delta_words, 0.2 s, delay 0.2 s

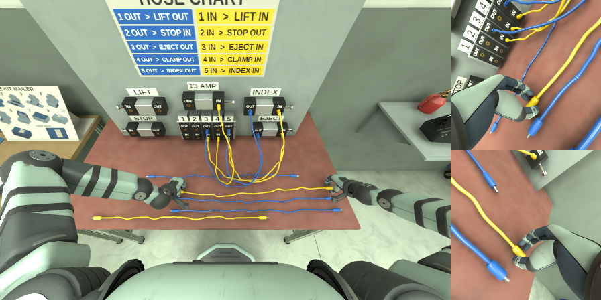R 481 708 294, 8 100 1, 1 -1 100, 21, tips 13 23 105, 20 56 105, 5 56 105, -8 34 55. L -204 708 279, -8 100 1, -16 0 -99, 21, tips 13 -23 105, 20 -56 105, 5 -56 105, -8 -34 56. Base. Head 0 54. Camera 1545, 0 81 58, 100 0 0

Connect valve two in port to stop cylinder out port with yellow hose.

R left 1 down 11 near 1 tipaway 0t500500500i500500500m500500500r500500500 L down 12 near 1 open 1t500500500i500500500m500500500r500500500 B500500500
